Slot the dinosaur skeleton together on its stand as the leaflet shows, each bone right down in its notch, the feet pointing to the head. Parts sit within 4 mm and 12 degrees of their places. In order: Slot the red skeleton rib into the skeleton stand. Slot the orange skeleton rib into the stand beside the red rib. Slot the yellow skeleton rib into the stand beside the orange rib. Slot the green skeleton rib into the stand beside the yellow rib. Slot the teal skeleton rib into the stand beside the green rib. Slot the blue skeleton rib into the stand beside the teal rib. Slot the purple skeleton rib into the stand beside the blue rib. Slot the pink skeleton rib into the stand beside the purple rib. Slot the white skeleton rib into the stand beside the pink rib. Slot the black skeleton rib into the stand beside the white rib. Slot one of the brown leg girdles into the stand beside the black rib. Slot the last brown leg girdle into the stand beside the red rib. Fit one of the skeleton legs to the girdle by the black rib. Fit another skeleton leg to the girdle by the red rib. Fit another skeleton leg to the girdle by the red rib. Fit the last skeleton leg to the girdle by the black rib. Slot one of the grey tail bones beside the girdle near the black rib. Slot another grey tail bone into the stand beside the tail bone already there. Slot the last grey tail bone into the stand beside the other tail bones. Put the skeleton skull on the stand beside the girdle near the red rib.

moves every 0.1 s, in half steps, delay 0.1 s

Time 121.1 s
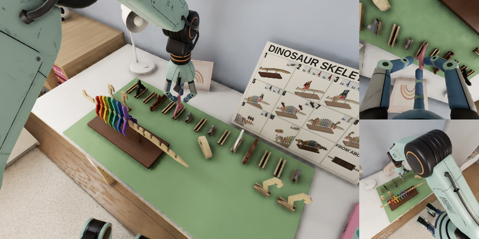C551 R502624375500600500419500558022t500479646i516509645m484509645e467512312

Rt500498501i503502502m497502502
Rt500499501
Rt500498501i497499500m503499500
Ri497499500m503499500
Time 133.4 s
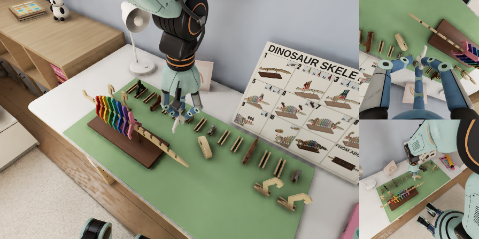C551 R502602339501600500419501558018t500477647i512507648m487507648e459485286

R403468500
R404480501
R410496500
R440524500
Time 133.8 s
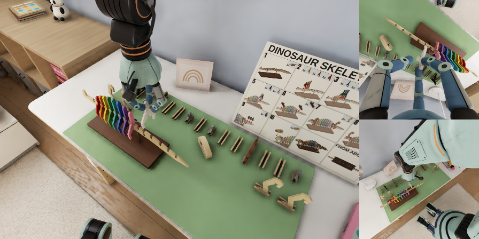C551 R480595339501600500419501558018t500477647i512507648m487507648e448479279

R473546500
R493542500
R496526499
hold
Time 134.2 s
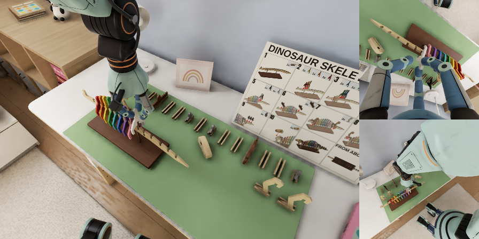C551 R472603339501600500419501558018t500477647i512507648m486507648e447479281

R500504500
hold
hold
hold
